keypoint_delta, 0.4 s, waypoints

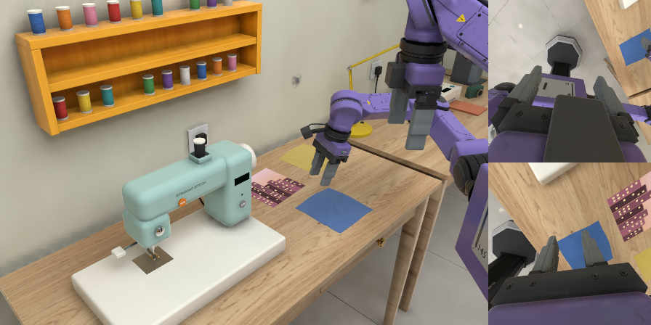R 212 610 1013, -22 98 2, -44 -11 89, 41. L 280 311 674, 0 100 0, 2 0 100, 94. Camera 1556, 0 49 87, 100 0 0

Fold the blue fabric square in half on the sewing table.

R585607546556499511538511485 L500500500
